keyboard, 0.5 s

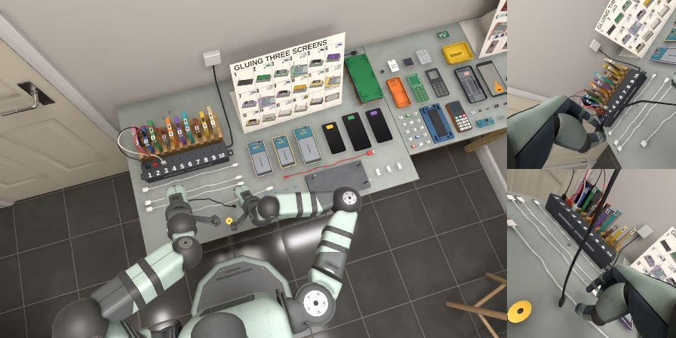R -27 1195 212, -14 99 -3, -38 -2 93, 13, tips 12 22 104, 13 58 105, 6 37 63, -8 34 55. L -184 952 161, -13 99 -4, 29 0 -96, 5, tips 12 -26 105, 13 -50 106, 6 -38 52, -9 -37 46. Base. Camera 1253, 2 96 26, 100 -2 0

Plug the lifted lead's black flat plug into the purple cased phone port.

R> a6 f21 s13 i3 q3 l8 L> x5
